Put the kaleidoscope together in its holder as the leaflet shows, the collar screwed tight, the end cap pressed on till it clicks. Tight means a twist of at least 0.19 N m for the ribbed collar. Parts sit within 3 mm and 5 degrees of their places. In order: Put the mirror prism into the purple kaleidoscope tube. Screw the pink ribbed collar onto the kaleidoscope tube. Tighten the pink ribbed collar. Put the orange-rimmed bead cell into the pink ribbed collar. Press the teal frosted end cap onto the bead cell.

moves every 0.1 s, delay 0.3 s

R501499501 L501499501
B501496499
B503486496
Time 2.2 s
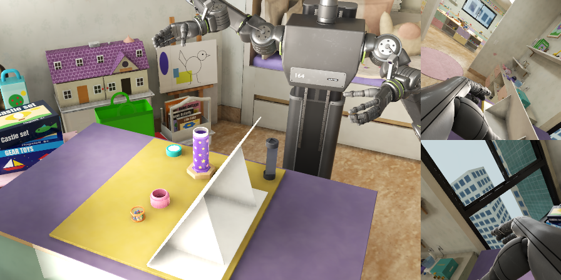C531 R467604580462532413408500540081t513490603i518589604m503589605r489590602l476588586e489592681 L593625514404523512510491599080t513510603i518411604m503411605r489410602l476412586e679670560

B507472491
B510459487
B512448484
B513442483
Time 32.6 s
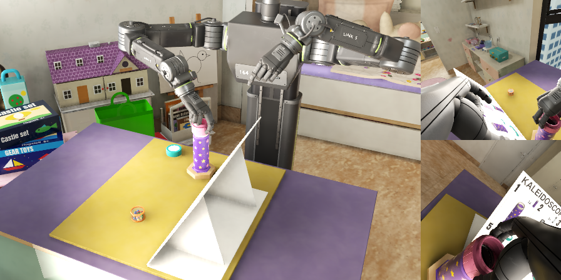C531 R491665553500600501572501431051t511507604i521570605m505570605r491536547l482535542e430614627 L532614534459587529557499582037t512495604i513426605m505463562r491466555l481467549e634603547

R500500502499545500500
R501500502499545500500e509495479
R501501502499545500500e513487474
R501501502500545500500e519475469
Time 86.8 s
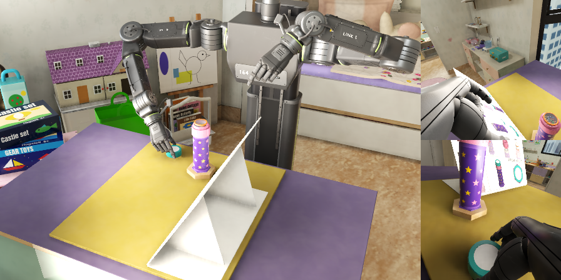C531 R466704580550586503505500400049t513497605i513579607m505536562r492534556l482533550e425627663 L531614533459587529557499582037t512495604i513426605m505463562r491466555l481467549e634602547

Rt500505500
Rt500505500i500508498
Rt500505500
Rt500505500
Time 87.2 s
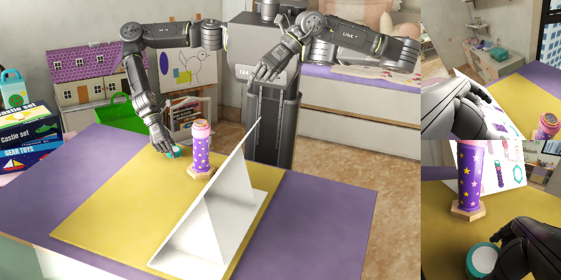C531 R466704580550587503505500400043t513502604i513577607m505536562r492534556l482533550e425627662 L531614533459587529557499582037t512495604i513426605m505463562r491466555l481467549e634602547

Rt500504500
Rt500504500
hold
Rt500503500
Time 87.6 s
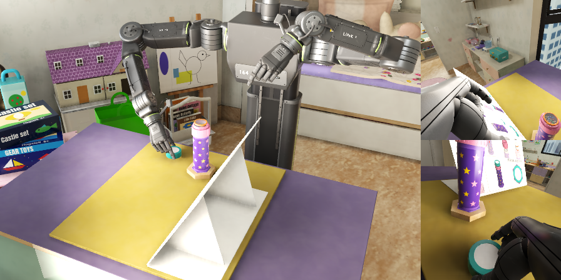C531 R466704580550587503505500400040t513508604i513583606m505536562r492534556l482533550e425627662 L531614533459587529557499582037t512495604i513426605m505463562r491466555l481467549e634602547

hold
Rt500502500
Rt500502500
Rt500502500
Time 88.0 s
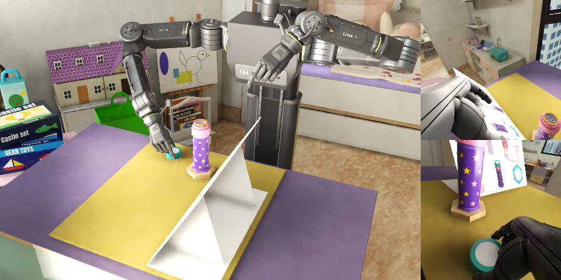C531 R466704580550587503505500400037t513511604i513583606m505536562r492534556l482533550e425627662 L531614533459587529557499582037t512495604i513426605m505463562r491466555l481467549e634602547

Rt500502500
hold
hold
Rt500501500
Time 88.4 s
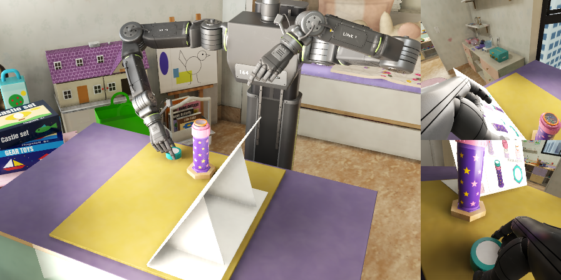C531 R466704580550587503505500400035t513512604i513583606m505536562r492534556l482533550e425627662 L531614533459587529557499582037t512495604i513426605m505463562r491466555l481467549e634602547

Rt500499500i500499500
Rt500506499i499492501m500500498r500500498l501500499
Rt500501500i500498500m500500501r500499500l501500500
Ri500502500m500500501r500500501
Rt500509499i500498500m500500499r500500499l500500499
Rt501515498i500490502m500500497r500500497l500500498
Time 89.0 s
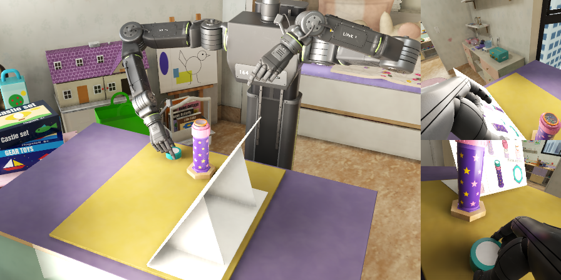C531 R466704580550587503505500400033t513512604i513579607m505536561r492534555l482533550e425627662 L531614533459587529557499582037t512495604i513426605m505463562r491466555l481467549e634602547

Rt500506499i500494501m500500499r500500499l500500499
Rt500496500i500500501m500500502r500500501l500500501
Rt500495500i500501500
Rt500495501i500502500
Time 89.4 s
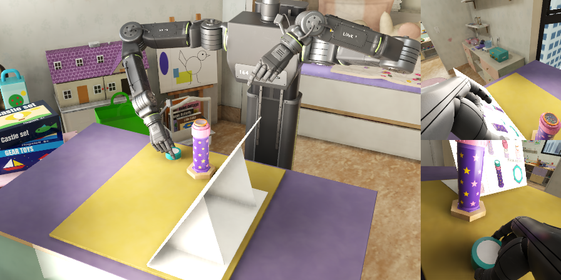C531 R466704580550587503505500400030t513516604i513580606m505536560r492533553l482533548e425627662 L531614533459587529557499582037t512495604i513426605m505463562r491466555l481467549e634602547

Rt500496500i500502499
Rt500497500i500503499
Rt500487500i500505499
Rt500484500i500507498
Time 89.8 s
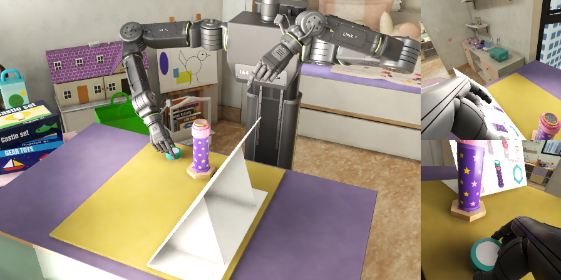C531 R466704580550587503505500400037t513510605i513581606m505536563r492534555l482533550e425627662 L531614533459587529557499582037t512495604i513426605m505463562r491466555l481467549e634602547

Rt500486499i500507498
hold
Ri500502499
hold
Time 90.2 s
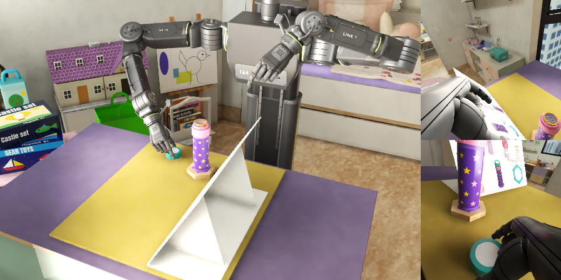C531 R466704580550587503505500400053t512496605i513586605m505536563r492534555l482533550e425627662 L531614533459587529557499582037t512495605i513426605m505463562r491466555l481467549e634602547

R501499498t500499500i500499500
R500499495
R500499493
hold
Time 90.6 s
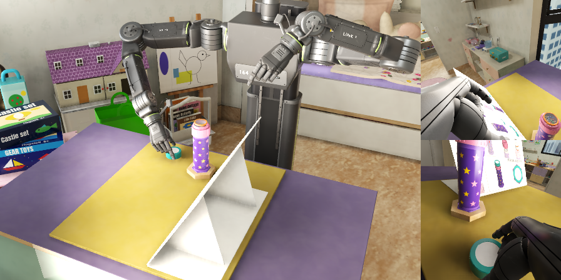C531 R466704580550587503505500400056t512492604i513586605m505536563r492534555l482533550e425627662 L531614533459587529557499582037t512495604i513426605m505463562r491466555l481467549e634602547

hold
hold
hold
Rt500505501i500497500
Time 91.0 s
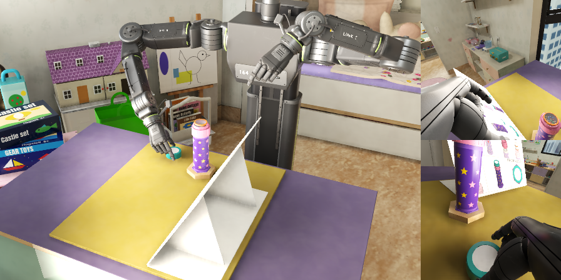C531 R466704578550586503505500400056t512492604i513583606m505536563r492534555l482533550e425627660 L531614533459587529557499582037t512495604i513426605m505463562r491466555l481467549e634602547

Ri500497500
Rt500506500i500498499
Rt500504500i500502499
Rt500503499i500503498
Rt500504500i500505498
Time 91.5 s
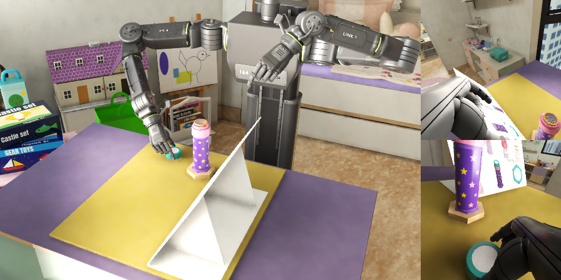C531 R466704578550587503505500400047t513498605i513577607m505536563r492534555l482533550e425627660 L531614533459587529557499582037t512495604i513426605m505463562r491466555l481467549e634602547

Rt500504500i500508498
Rt500505500
Rt500505500
Rt500504500
Rt500504500
Rt500504500
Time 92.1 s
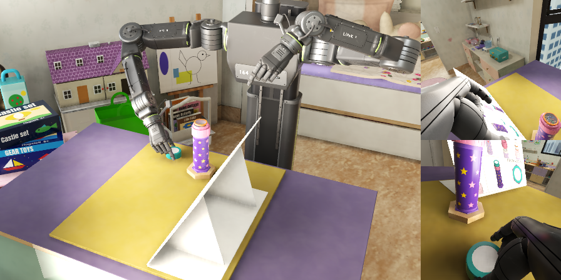C531 R466704578550587503505500400044t513503605i513581606m505536563r492534555l482533550e425627660 L531614533459587529557499582037t512495604i513426605m505463562r491466555l481467549e634602547

hold
Rt500503500
hold
Rt500502500
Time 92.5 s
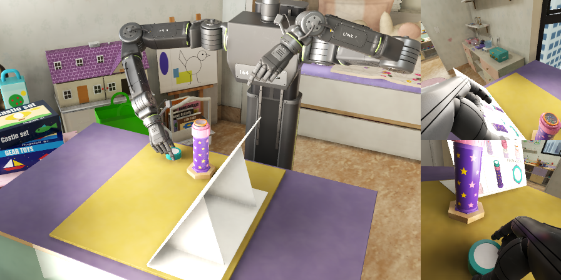C531 R466704578550587503505500400040t513508604i513583606m505536563r492534555l482533550e425627660 L531614533459587529557499582037t512495604i513426605m505463562r491466555l481467549e634602547

Rt500502500
Rt500502500
Rt500502500
Rt500502500
